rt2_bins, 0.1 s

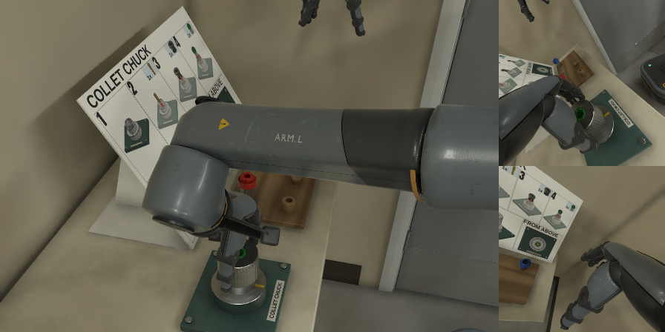R 606 -34 250, 0 0 -100, 100 0 0, 96, tips 17 -13 122, 29 106 124, 6 107 125, -18 107 121. L 493 459 88, 0 0 -100, -30 95 0, 73, tips 16 -2 124, 28 -91 125, 6 -92 125, -13 -40 67. Camera 212 841 588, 46 -67 -59, -83 -56 -1

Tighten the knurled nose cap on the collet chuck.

0 128 128 128 128 128 128 0 128 128 128 128 128 128 128 128 128 128 128 128 128 128 128 129 128 151 61 128 128 128 128 128 128 128 128 128 128 128 128
